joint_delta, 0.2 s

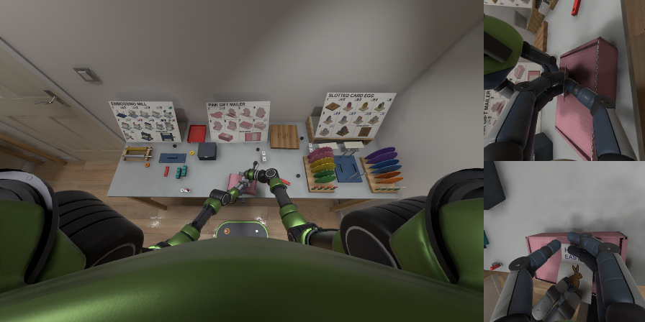R joints -12 -5 71 74 -52 64, 454 -20 82, 30 32 -90, -12 -92 -37, 9, tips 0 -14 146, 12 13 147, -12 12 146. L joints -29 -17 81 23 -46 -16, 385 -17 94, 66 -60 -45, -52 8 -85, 0, tips 0 7 145, 12 -7 146, -12 -6 146. Torso joints 844. Base. Head 0 64. Camera 94 0 1048, 43 0 -90, 0 -100 0

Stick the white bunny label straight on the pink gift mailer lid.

R499505485507503489501t500500500i500500500m500501501 Lt500493497i500505498m500506498 B500500500 E500500
